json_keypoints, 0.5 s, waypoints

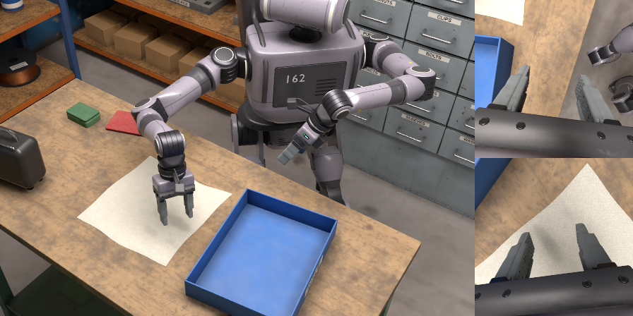R 531 -450 64, 23 -1 -97, 29 -95 8, 59. L 404 -125 122, -16 -49 -85, -79 59 -19, 64. Camera 1512 -472 1146, -73 13 -67, 17 99 1
{"right": {"points": [504.3, -448.7, 181.4, 519.9, -412.1, 61.5, 542.7, -487.4, 67.5]}, "left": {"points": [423.3, -65.9, 224.0, 370.6, -100.6, 113.7, 436.5, -150.0, 129.6]}}

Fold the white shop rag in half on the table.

{"right": {"points": [555.2, -476.2, 179.1, 588.9, -441.6, 63.8, 600.4, -510.6, 67.8]}, "left": {"points": [412.6, -107.9, 182.8, 370.9, -189.8, 97.5, 443.0, -199.9, 103.1]}}
